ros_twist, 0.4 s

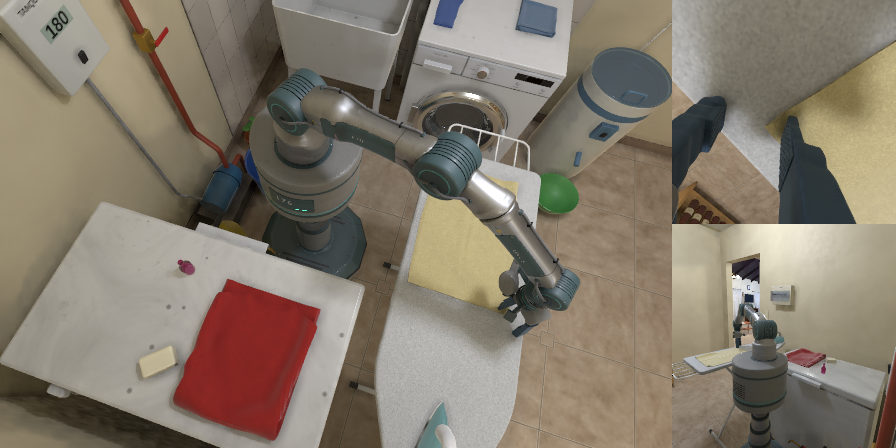R 282 692 44, 0 -1 -100, -79 -62 0, 60. Camera 620 270 1092, -38 -10 -92, -31 95 2

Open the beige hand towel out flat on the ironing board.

twist: {linear: {x: -0.021, y: -0.014, z: 0.085}, angular: {x: 0.00, y: 0.00, z: 0.00}}
gripper: {position: 0.060}
